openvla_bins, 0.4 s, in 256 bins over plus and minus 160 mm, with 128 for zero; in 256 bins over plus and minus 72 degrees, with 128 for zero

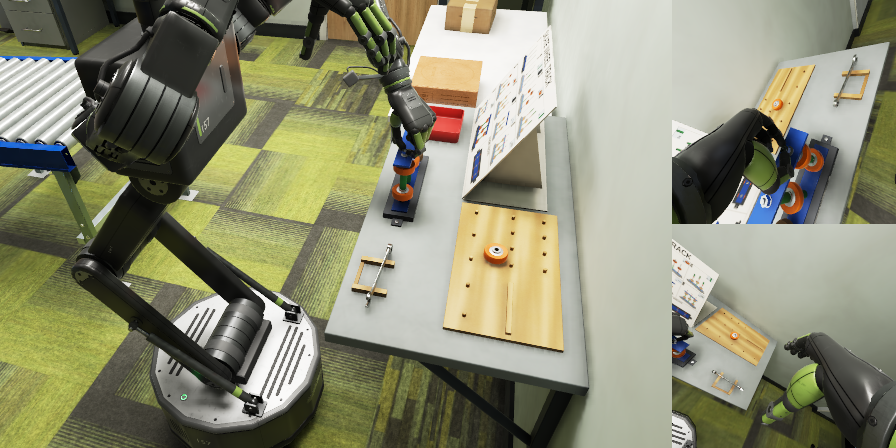R 14 -235 739, 3 74 67, 96 16 -22, 96, tips 15 -12 123, 21 106 124, 4 106 125, -13 107 122, -28 104 102. L 153 -151 1139, 3 74 67, -58 -53 62, 3, tips 17 -34 106, 18 -57 107, 7 -45 63, -11 -43 56, -22 -42 51. Base. Camera 1599, -3 -75 -67

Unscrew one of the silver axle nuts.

128 127 129 128 128 128 255 128 128 128 128 128 128 128 128 128 128 128 128 128 128 128 128 127 129 126 87 91 0 128 128 128 128 128 128 128 128 128 128 128 128 128 128 128 128 128 128
